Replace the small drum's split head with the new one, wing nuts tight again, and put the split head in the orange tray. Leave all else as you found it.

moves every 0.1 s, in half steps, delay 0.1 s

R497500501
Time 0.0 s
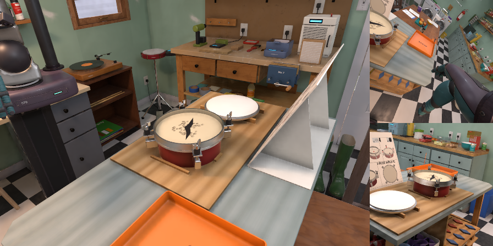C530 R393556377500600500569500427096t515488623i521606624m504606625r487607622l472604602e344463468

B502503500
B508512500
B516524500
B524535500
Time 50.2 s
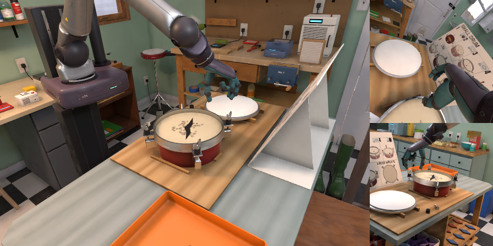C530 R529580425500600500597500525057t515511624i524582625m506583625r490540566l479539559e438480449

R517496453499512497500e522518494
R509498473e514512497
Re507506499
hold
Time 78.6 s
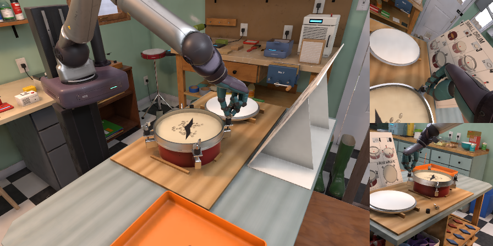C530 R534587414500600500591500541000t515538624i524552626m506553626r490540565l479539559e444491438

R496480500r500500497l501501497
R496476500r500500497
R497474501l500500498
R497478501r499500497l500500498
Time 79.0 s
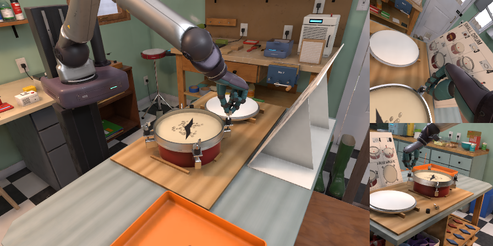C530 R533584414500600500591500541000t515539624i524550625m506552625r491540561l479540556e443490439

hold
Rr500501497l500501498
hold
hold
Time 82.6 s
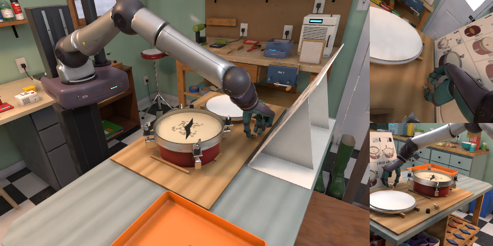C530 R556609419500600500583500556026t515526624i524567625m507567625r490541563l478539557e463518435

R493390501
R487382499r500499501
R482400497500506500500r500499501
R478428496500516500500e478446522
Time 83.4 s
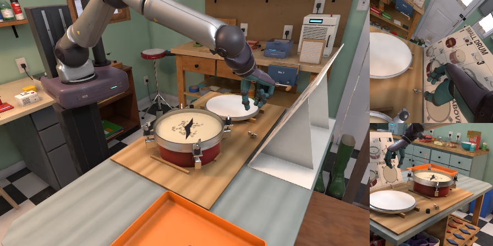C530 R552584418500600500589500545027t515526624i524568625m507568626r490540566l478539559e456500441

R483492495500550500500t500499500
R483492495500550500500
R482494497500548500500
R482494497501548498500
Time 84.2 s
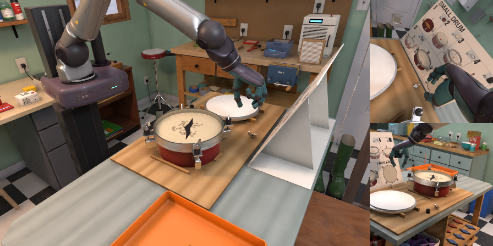C530 R548583417500600500599500490029t515525624i524569625m507569626r490540566l478539559e452489455

R478498496500548500500t500499500
R478498496499548502500
R478500496500548500500m500501500
R478500496500550500500
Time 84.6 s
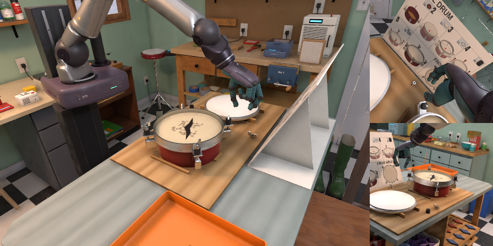C530 R544583416500600500593500462029t515525624i524569625m507569626r490540566l478539559e453487466

R478498496498550499500
R480498496497550501500e532532593
R480498496499548502500i500501500e533538591
R479496498500548500500
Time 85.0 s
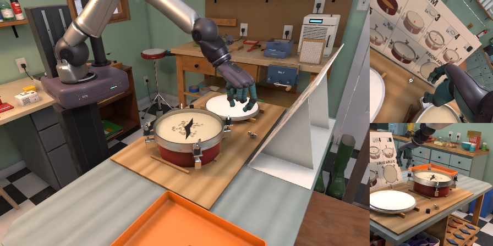C530 R541583416500600500578500438030t515524624i524569625m507570626r490540566l478539559e457489480

R479496498500548500500t500499500
R477498497498550499500
R478498496498550499500i500501500m500501500
R480500496500550500500
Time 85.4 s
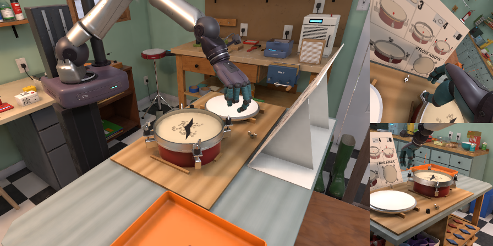C530 R538583415500600500558500418031t515524624i524570625m507570626r490540566l478539559e461496493

R482500497500548500500t500499500
R482502497500548500500
R482510497499544502500
R482522497500534500500
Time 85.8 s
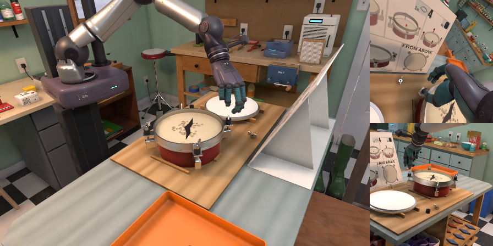C530 R535583415501600500532500405033t515523624i524571625m507571626r490540566l478539559e465504502

R484536496500522500500
R489546496500512500500
R493546497
R496542499
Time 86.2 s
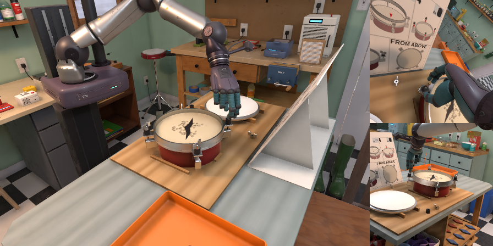C530 R533588414501600500517500401033t515523624i524571625m507571626r490540566l478539559e468511504

R497530501
R497516501
hold
hold
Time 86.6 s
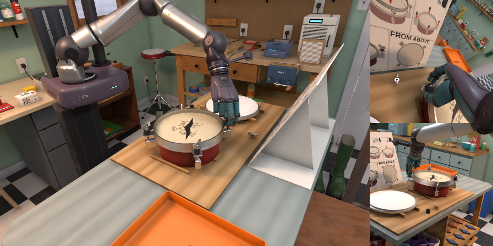C530 R533594414500600500516500401033t515523624i524571625m507571626r490540566l478539559e470514504

Rt500511500i500488500m500487500
hold
Rt500511500i500491500m499494499
Rt500503500i499495500m499498499
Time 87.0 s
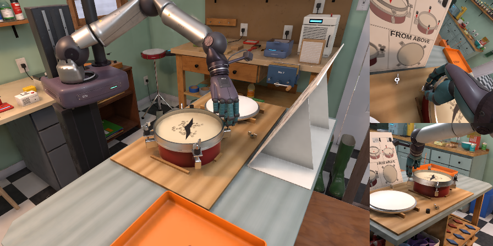C530 R533594414500600500516500401017t515530624i524562626m507562626r490540566l478539559e470514504

Rt500500499i499498499m499496498
Rt501505498i499496498m500493498r500500498l501500499
Rt501507498r500500497l501501497
Rt501505498m500497499r500500497
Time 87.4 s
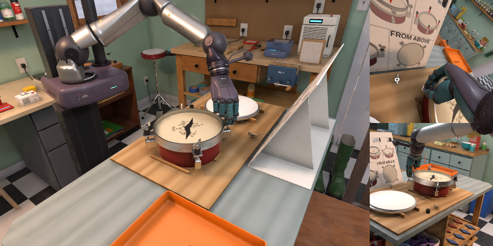C530 R533594414500600500516500401011t515532624i523558625m506558625r490540565l478539559e470514504

R497494501t500507498i499497499m500497499r500500497l501500497
R497486501t500508498i499496499m500496499r500500497l500500498
R497478501t500509498m500496498r500500497l500500498
R497474501m500495498r500500497l500501498
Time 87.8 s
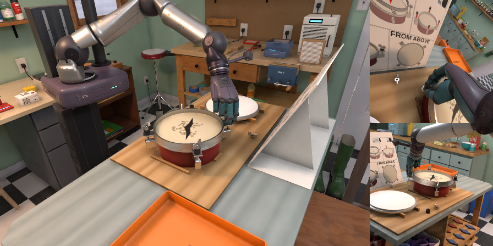C530 R533594414500600500516500401011t515532624i523558625m506558625r490540561l479540555e470514504

R497472501l500501498
R497470501r500501497l500501498e497494503
R496468500i499495499m499494498l500501498e494492504
R496466500t501510497l500501498e494492504
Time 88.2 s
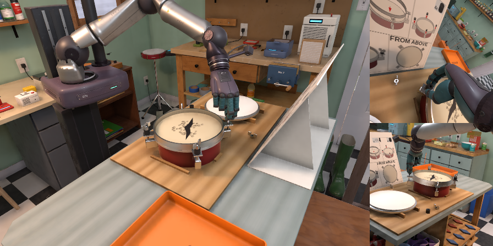C530 R533589414500600500516500401011t515533624i523558625m507558625r490540558l478541553e469512504

R496470500i499495498r499501499
hold
Rm500494497r500502499
Rt501511497
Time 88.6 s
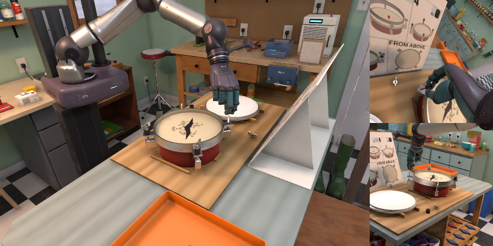C530 R533585414500600500516500401010t515533624i523558625m506558625r490542556l478542551e468510505

hold
hold
R507498514500486500500t501512496
R517498526500470500500i499495498
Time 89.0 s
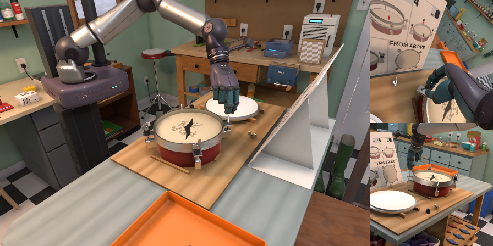C530 R533585414500600500516500401010t515533624i523558625m506558625r490543556l478542551e468510505

R524500536500458500500m500494497
R526500536500454500500
R528502537500452500500
R528500537500452500500
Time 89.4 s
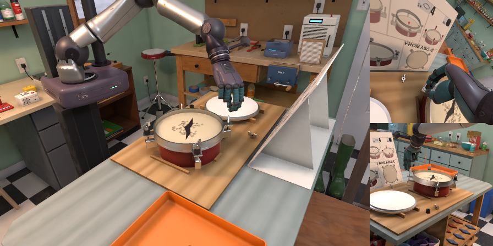C530 R537585419500600500535500406010t515533624i523558625m506558625r490543556l478542551e465505504

R526502536501452498500
R524504536501452498500
R523506533501452498500
R524510531500454500500
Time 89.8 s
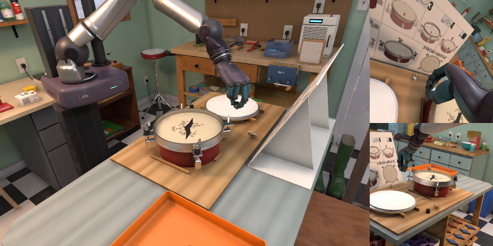C530 R542586425500600500560500420010t515533624i523558625m506558625r490543556l478542551e462498499

R523516529500458500500
R519530527501464498500
R516558524501476498500
R510588517
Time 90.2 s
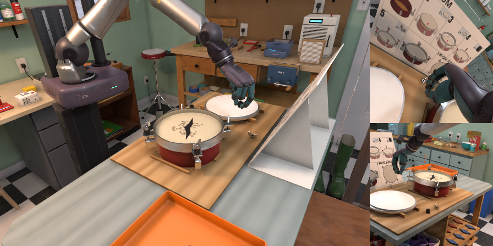C530 R546589430499600500578500437010t515533624i523558625m506558625r490543556l478542551e460494491

R506600511
R501592503
R497570501
R497550501
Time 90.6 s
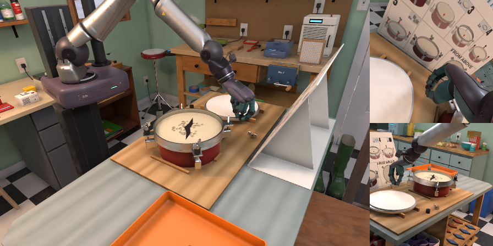C530 R548604432500600500581500441010t515533624i523558625m506558625r490543556l478542551e465499487

R497536501
R497528501
hold
hold
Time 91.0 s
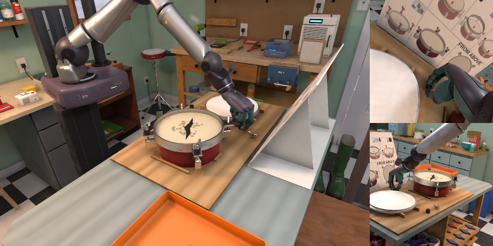C530 R548611432500600500581500441010t515533624i523558625m506558625r490543556l478542551e468503485

hold
Rt500509497i500496499m500495497
Rt500503499i500499500m500498499
Rt500499500i500501500m500501500
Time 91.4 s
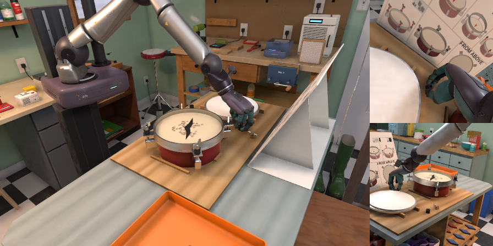C530 R548612432500600500581500441010t515533624i524558625m506558625r490543556l478542551e468503485

Rt500497500i500503500m500503500
Rt500495500i500506500m500505500
Rt500491500i500510500m500511500r500498504l501498502
Rt500490500i500511500m500509500r500499504l500499503
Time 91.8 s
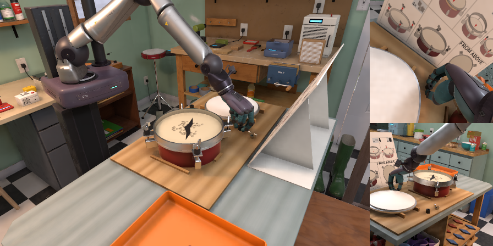C530 R548612432500600500581500441016t515531623i524561625m506561625r490543556l478542551e468503485

Rt500491501i500509501r500498507l500498506
R498496499t500493501i500507501l500499504
R498484499t500498501r499500503
R498466499i500504500r500500502l500500502
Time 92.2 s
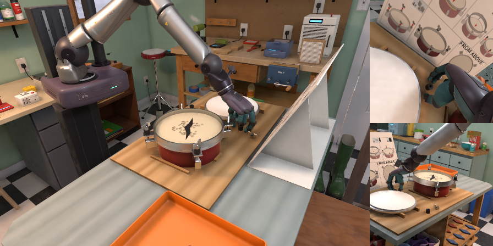C530 R548612432500600500581500441036t515520624i524571625m506570625r490541563l478540556e468503485

R498436499t501506499i500499499r500500503l501500503
R496410499t501511498i500494499m500497499r500500501l501500501e472464526
R495386496t500503500i500499500m500500501r500500501l501500501
R490376492500498500500t500497501i500499501m500502501
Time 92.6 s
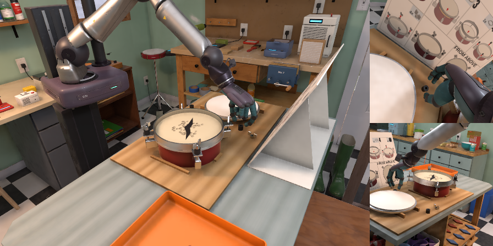C530 R548604432500600500581500441032t515524624i524572625m506569625r490541565l479539559e465499486

R477386476500490500500
R462408455500482500500t500495500i500502500m500504500
R442442429500470500500
R428468411500462500500t500496500i500504500m500505500
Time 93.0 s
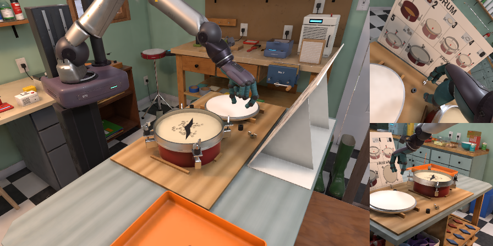C530 R545586429500600500583500445035t515522625i524572626m506572626r490541566l479539559e457489485

R420484399500458500500m500503500
R415488395500456500500t500495500i500504500m500504500
R415490395501454498500m500503500e427486365
R416492393501454498500t500495500i500505500m500504500
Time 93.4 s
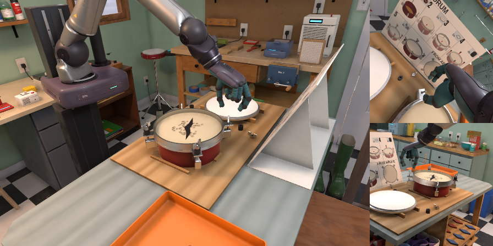C530 R533582413499600500594501465044t515517624i524576626m506577625r490541566l479539559e446481462

R417494391501454498500m500503500
R417496391500454500500t500496500i500504500m500504500
R419496396501456498500
R421496406501460498500t500497500i500503500m500503500
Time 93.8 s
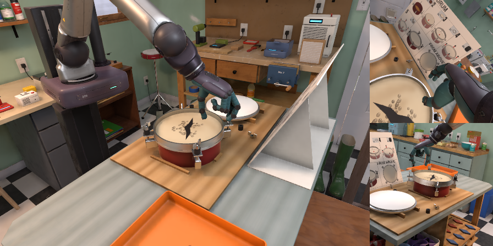C530 R520581395500600500600500490054t515512624i524581626m506581626r490541566l479539559e436482443

R433496419501466498500
R448496436500474500500
R464496455500482500500m500501500
R476498473500488500500
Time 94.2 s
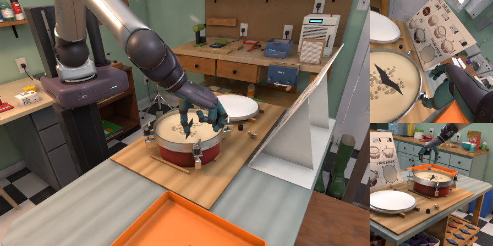C530 R509580380500600500599500511059t515510624i524584626m506584625r490541566l479539559e430486431

R486498486
R493498495
hold
hold
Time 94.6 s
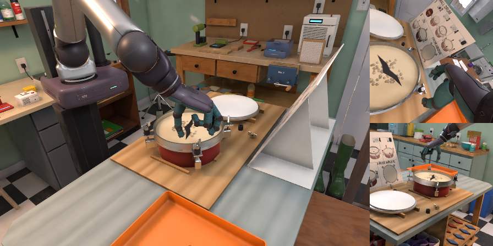C530 R506580377500600500599500517060t515510624i524584626m506584625r490541566l479539559e429488428

hold
hold
R499498502
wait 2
Rt500499500i500501500m500499500
Rt500495501i498507501m499488496
Rt500487500i495514500m499470481
Rt500482499i494518499m500464462
Rt500484498i493514497m501474459
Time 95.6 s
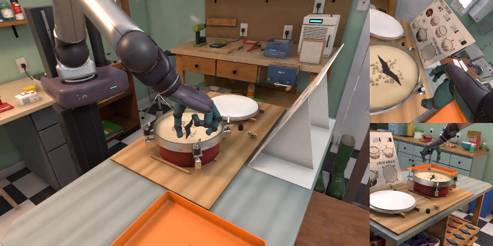C530 R507580377500600500599500517062t515504625i522592626m505569619r490541566l479539559e429488428

hold
hold
Ri500501500m500499494
Rm500500496
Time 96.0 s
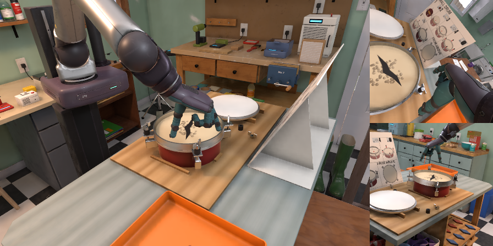C530 R507580377500600500599500517071t515488623i515605623m506543579r490541566l479539559e429488428

hold
hold
R499508502t500511502i499488502
R499518504
R499526504t500514501i500488501
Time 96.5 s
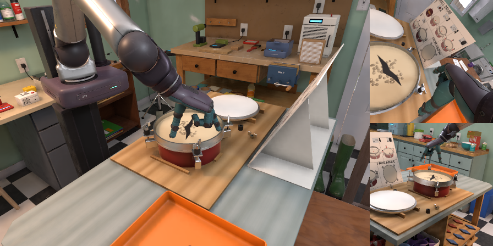C530 R507580377500600500599500517068t515490624i515603625m506543575r490541566l479539559e429488428

R499528504t500510500i500489500
R499530502t500508500i500489500
R499532502t500509500i500489500
R500532500t500509500i500489500
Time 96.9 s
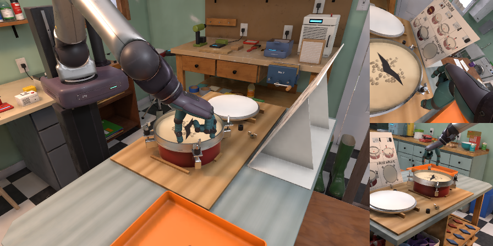C530 R507585377500600500599500517044t515505625i515586626m506543575r490541566l479539559e429489426

R501530498t500508500i500489500
R499518497500494500500t500508500i500488500
R498508499500486500500t500508500i501487500e510516491
R496500499500474500500t500509500i501486500
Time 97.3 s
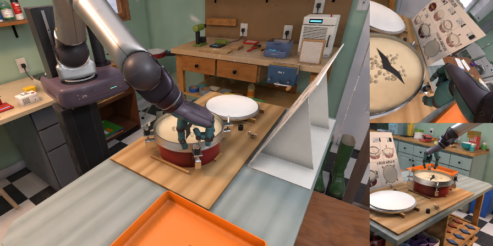C530 R507590377500600500599500517027t515516625i515572626m506543575r490541566l479539559e430492424

R497498501498466499500t500512499i500493499
R498498499498460499500t500513499i500494499
R497500501500456500500i500498500
R498498499500454500500t501501499i501494499m500500499
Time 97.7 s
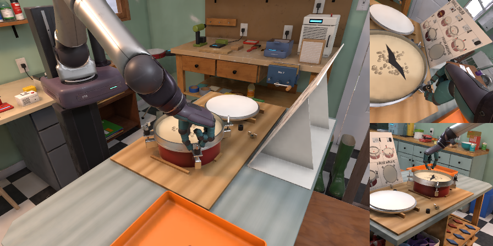C530 R507591377500600500594500534008t515529624i516560625m506543575r490541566l479539559e431495422

R500498500500452500500t500505497i502488496m500500497r500500497l500500498
R500498500500450500500t500515495i503480493
R498498499500450500500t499517495i504479493m500500497r500500497l500500497
R497498501500450500500m500500497r500500497
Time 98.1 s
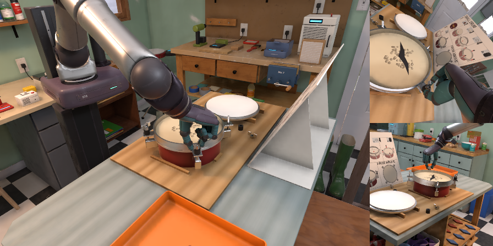C530 R508591377500600499582500558007t520530624i516559625m506544572r490541564l479539558e434502418

R497498501500450500500m500500497r500500497l501501498
R495500502501450503500m500500497r500500497l501501498
R492500503501450503500m500500497r500500497l500501498
R492500503499450502500
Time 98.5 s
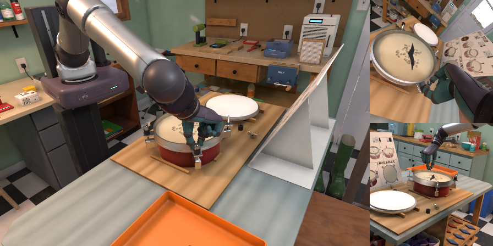C530 R508590377501600500562500578003t522533623i518557626m506544569r490541560l479540555e437509414

R495498502500454500500t500514496m500500497r500501497l500500498
R495498502500458500500
R495500502500466500500t503514495m500500497l500501498
R493500501500474500500
